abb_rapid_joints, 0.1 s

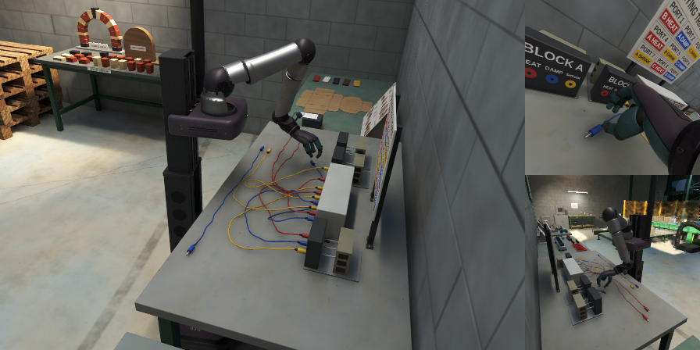R joints -28 72 25 108 66 -80 -3, 457 210 59, 39 -9 -92, 77 -51 38, 24, tips 15 28 124, 24 66 125, 6 67 125, -10 40 66, -21 39 60. Torso joints 865. Base. Camera 379 -1368 855, -9 86 -51, 99 13 5
MoveAbsJ [-27.8,72.3,24.6,108.3,65.5,-80.1,-3.0], vmax, fine, tool0;
g_MoveTo 23.7;
Set_thumb [15.0,27.6,124.0];
Set_index [23.7,65.9,125.1];
Set_middle [6.1,66.5,125.0];
Set_ring [-9.8,40.3,66.0];
Set_little [-21.5,39.0,59.7];
Set_torso [864.7];
Set_base [0.0,0.0,0.0];

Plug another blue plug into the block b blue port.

MoveAbsJ [-24.7,68.0,20.4,114.8,50.2,-68.9,-9.9], vmax, fine, tool0;
g_MoveTo 24.1;
Set_index [23.8,65.9,125.1];
Set_middle [5.9,67.0,124.8];
Set_ring [-9.9,40.3,65.3];
Set_little [-20.9,39.1,58.9];
